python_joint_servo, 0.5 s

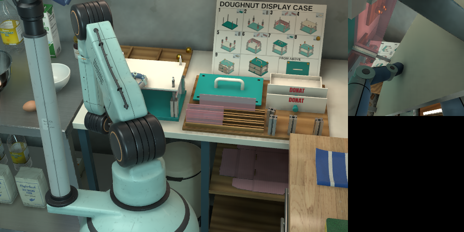R joints -37 46 137 58 -103 7, 447 104 142, 93 -35 8, -9 -1 100, 0, tips 0 -12 143, 6 4 141, -4 4 140. Torso joints 280. Base. Camera -945 -283 1088, 77 15 -61, 17 -99 -3
arm.servo_j([-0.646, 0.794, 2.386, 1.020, -1.797, 0.120])
arm.gripper.move(0.000)
arm.move_thumb(0.000, -0.012, 0.143)
arm.move_index(0.006, 0.004, 0.141)
arm.move_middle(-0.004, 0.004, 0.140)
torso.move(0.280)
base.move(0.000, 0.000, 0.000)

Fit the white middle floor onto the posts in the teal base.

arm.servo_j([-0.640, 0.837, 2.368, 1.019, -1.813, 0.142])
arm.gripper.move(0.022)
arm.move_thumb(0.000, 0.013, 0.127)
arm.move_index(-0.019, -0.011, 0.118)
arm.move_middle(0.019, -0.011, 0.118)
